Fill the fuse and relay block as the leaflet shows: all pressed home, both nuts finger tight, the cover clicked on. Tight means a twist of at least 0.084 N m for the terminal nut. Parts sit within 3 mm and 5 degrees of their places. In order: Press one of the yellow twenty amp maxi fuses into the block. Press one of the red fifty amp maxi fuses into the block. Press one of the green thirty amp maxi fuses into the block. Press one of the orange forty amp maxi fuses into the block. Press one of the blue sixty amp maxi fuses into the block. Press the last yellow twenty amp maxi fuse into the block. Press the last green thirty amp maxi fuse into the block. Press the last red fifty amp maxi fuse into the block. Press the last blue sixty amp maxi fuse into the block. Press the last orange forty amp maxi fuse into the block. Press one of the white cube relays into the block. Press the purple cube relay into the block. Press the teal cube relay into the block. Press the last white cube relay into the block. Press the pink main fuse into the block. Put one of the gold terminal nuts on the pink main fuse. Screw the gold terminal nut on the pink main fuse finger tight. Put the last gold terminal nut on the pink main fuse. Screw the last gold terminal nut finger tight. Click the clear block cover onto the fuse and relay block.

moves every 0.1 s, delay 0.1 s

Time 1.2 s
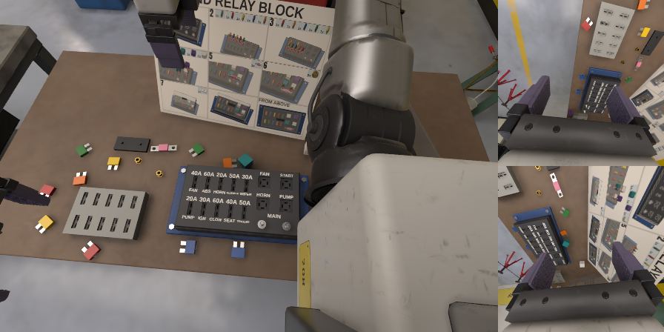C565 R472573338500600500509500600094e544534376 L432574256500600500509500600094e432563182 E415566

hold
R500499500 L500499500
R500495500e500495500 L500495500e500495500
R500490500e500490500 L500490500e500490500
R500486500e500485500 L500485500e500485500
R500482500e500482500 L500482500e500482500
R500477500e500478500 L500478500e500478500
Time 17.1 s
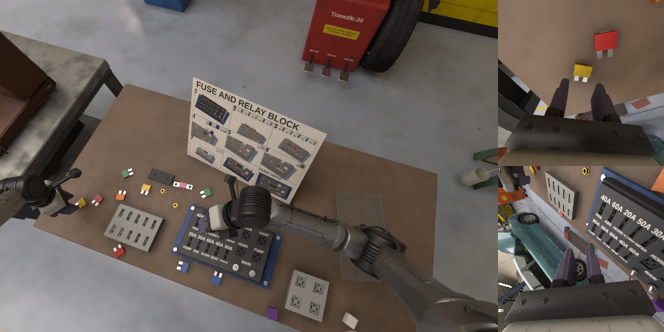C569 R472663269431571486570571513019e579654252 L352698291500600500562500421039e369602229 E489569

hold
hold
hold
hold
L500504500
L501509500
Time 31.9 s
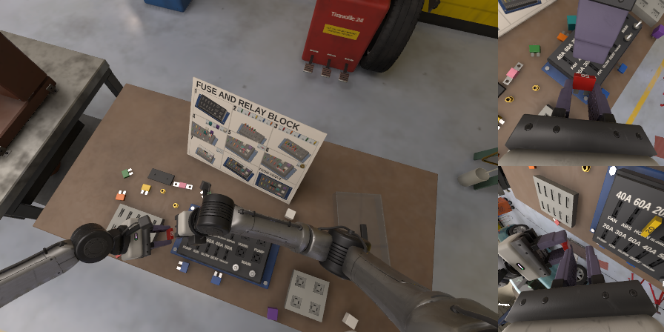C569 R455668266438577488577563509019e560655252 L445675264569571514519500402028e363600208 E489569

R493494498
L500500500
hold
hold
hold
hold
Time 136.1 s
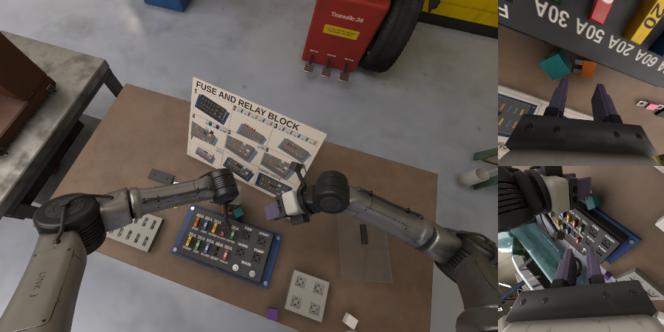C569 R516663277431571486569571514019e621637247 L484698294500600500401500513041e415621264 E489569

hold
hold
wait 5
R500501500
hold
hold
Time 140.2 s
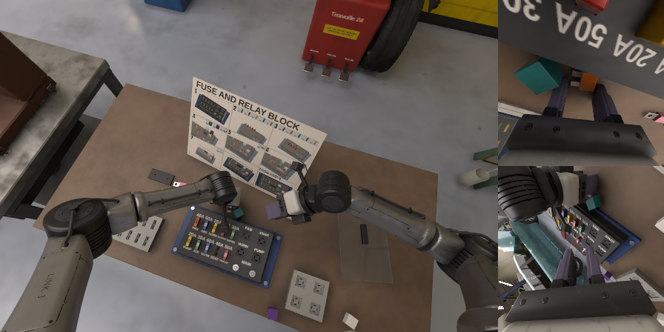C569 R516663277430570486569571513019e621637247 L483706295501600500401501514043e417624262 E489569

L500500500500500500460
hold
hold
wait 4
R498500500 L500493500
R495500500 L500484500500499500500e494490505
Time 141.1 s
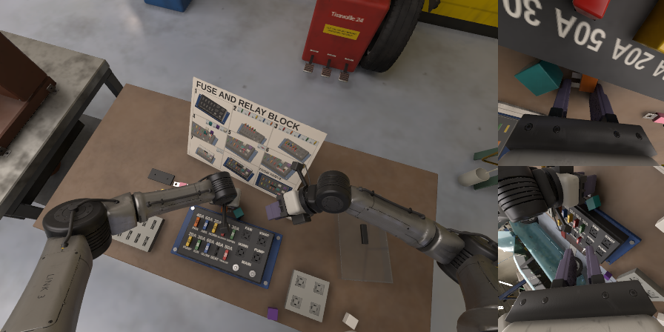C569 R516663277430570486569571513019e621637247 L483706294501600500401501514033e416624262 E489569

R492500500 L498470499500495499500
R490500499 L495462496500489498500
R486501498 L491464491499476495500
R482501497 L487474486499464492500
R477500497 L484483483498456490500
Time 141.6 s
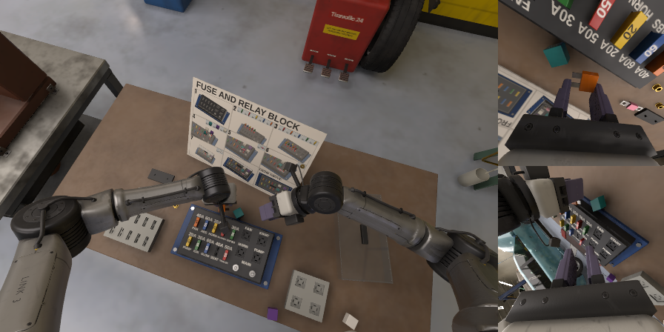C569 R510663277430570486569571513019e616641248 L480689291507600501402507482033e405619259 E489569

R474500496 L484489482496453489500
R472500496 L484492483494452488500
R471501497 L484493483493453487500
R470501496 L484492483491454487500
R470500496 L484492482489455487500
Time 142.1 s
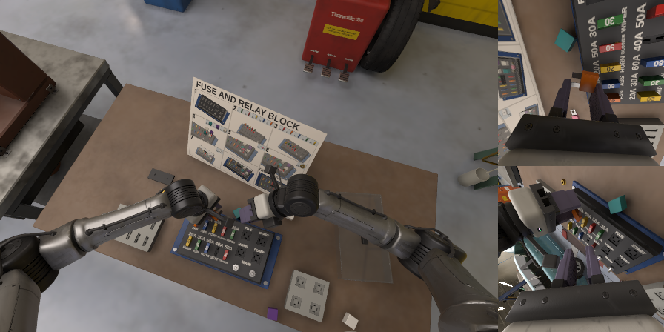C569 R496664275430570486569571513019e602648251 L471684282526596505452518414033e390624240 E489569

R470500496 L484492483487455487500
R470501497 L484492483486455487500
R470501496 L484492483485456487500
R470500496 L484492483483457486500
R471500496 L484492483481458485500
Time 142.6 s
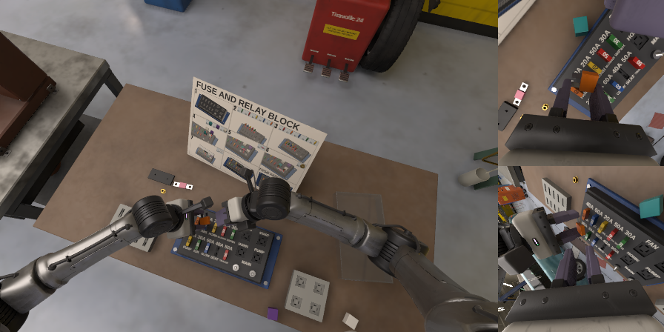C569 R480664273430570486569571513019e587652253 L463680273543590509531495405033e380625219 E489569

R470500497 L484492483479459485500
R470501497 L484491483478460485500e484488468
R470501496 L484491483477461485500e484485470
R472500496 L484491483475462484500
R473500497 L484492483474463484500
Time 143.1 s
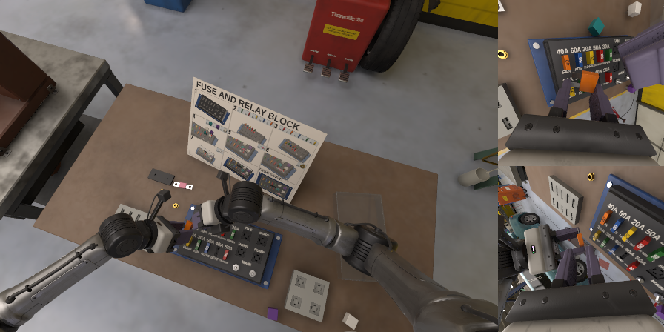C569 R466664271430570486569571513019e574654254 L455676265558581512574454451033e373620205 E489569

R477500498 L486492485476468486500
R480500498 L488493487479474488500
R485500498 L492495491484481491500
R488500498 L495497495490488494500
R492500499 L498499498495495497500
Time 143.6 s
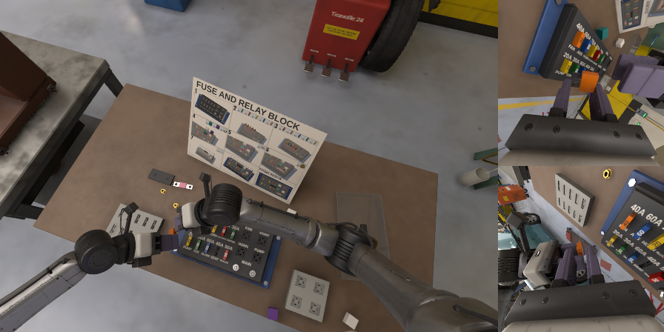C569 R455664270430570486569571513019e562654254 L449672259569571514570430512033e367612193 E489569

R494500499
L500500500
hold
hold
hold
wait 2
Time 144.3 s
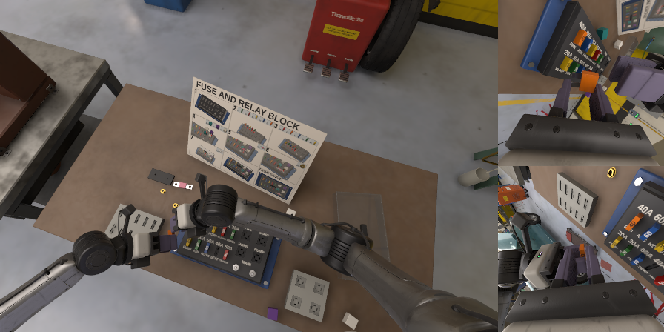C569 R453664270430570486569571513019e561654254 L449672258569571514570430514033e367612193 E489569

hold
R494506499
R488512497
R485515496
R487514496
R492509498
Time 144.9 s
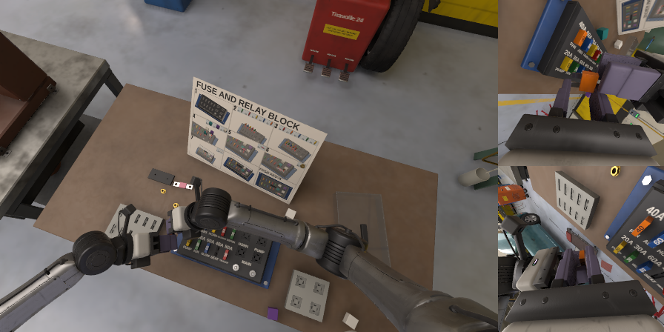C569 R448669269430570486569571513019e558655253 L449672258569571514570430514033e367612193 E489569

R497503499
hold
R501500500500500499481
hold
hold
